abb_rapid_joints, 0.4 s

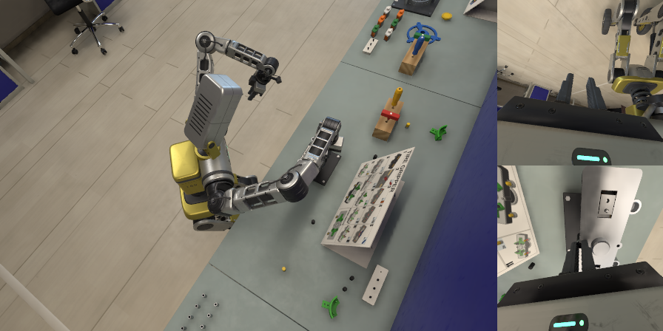R joints 120 16 -117 73 -58 83 168, 513 -83 121, 0 0 -100, -87 50 -1, 7. L joints -20 134 21 114 -43 100 18, 273 319 144, -51 13 -85, -25 -97 0, 26. Torso joints 302. Base. Camera 196 -696 1316, -1 48 -88, 97 -22 -13
T_ROB_R: MoveAbsJ [119.7,15.6,-116.7,72.6,-57.6,83.2,168.2], vmax, fine, tool0;
T_ROB_R: g_MoveTo 7.0;
T_ROB_L: MoveAbsJ [-20.3,134.0,21.2,114.1,-43.2,100.3,18.2], vmax, fine, tool0;
T_ROB_L: g_MoveTo 25.7;
Set_torso [301.9];
Set_base [0.0,0.0,0.0];

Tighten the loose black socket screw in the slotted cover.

T_ROB_R: MoveAbsJ [119.6,15.6,-116.8,72.7,-57.6,83.1,168.4], vmax, fine, tool0;
T_ROB_R: g_MoveTo 22.0;
Set_base [0.0,-0.1,0.0];
